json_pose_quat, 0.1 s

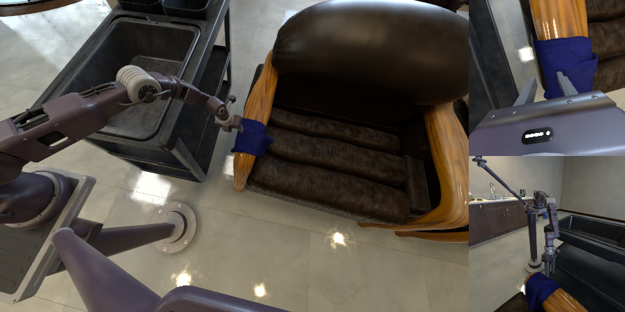R 572 -370 664, 25 -23 -94, -4 -97 22, 50. Camera 165 -449 1360, 35 7 -93, 21 -98 0
{"arm": {"position": [0.572, -0.370, 0.664], "rotation": [0.114, 0.985, -0.008, 0.130], "gripper": 0.050}}

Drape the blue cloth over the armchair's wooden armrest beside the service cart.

{"arm": {"position": [0.572, -0.371, 0.664], "rotation": [0.113, 0.985, -0.008, 0.130], "gripper": 0.055}}
